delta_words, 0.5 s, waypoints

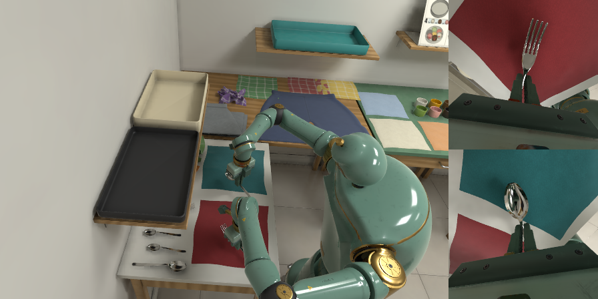R 112 970 854, -1 100 0, 79 1 61, 5. L 105 982 573, 0 100 0, 79 0 61, 6. Base. Camera 1028, 4 68 73, 100 -5 0

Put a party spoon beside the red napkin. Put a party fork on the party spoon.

R right 9 up 2 away 11 cw 20 close 5 L right 8 down 1 away 34 cw 19 close 6 B500500500
